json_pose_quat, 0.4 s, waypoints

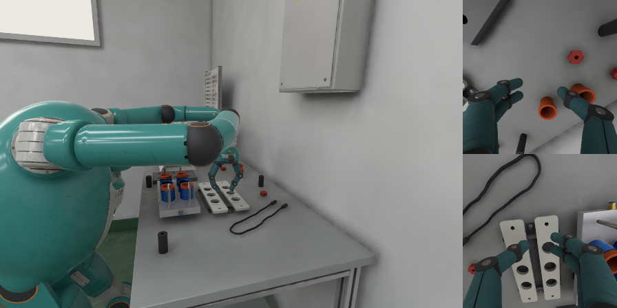R 490 -72 93, -4 0 -100, -100 3 4, 33, tips 0 -25 145, 12 25 147, -12 25 147. L 601 331 84, -3 -1 -100, 72 70 -3, 54, tips 0 37 145, 12 -35 147, -12 -35 146. Base. Camera 277 -841 390, 29 93 -22, 96 -29 2
{"right": {"position": [0.490, -0.072, 0.093], "rotation": [0.013, 0.695, -0.719, -0.015], "gripper": 0.033, "thumb": [0.000, -0.025, 0.145], "index": [0.012, 0.025, 0.147], "middle": [-0.012, 0.025, 0.147]}, "left": {"position": [0.601, 0.331, 0.084], "rotation": [0.009, -0.389, -0.921, 0.011], "gripper": 0.054, "thumb": [0.000, 0.037, 0.145], "index": [0.012, -0.035, 0.147], "middle": [-0.012, -0.035, 0.146]}, "base": [0.000, 0.000, 0.000]}

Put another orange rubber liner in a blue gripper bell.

{"right": {"position": [0.490, -0.072, 0.094], "thumb": [0.000, -0.026, 0.145], "middle": [-0.012, 0.024, 0.146]}, "left": {"position": [0.600, 0.332, 0.084]}, "base": [-0.016, 0.021, -0.146]}
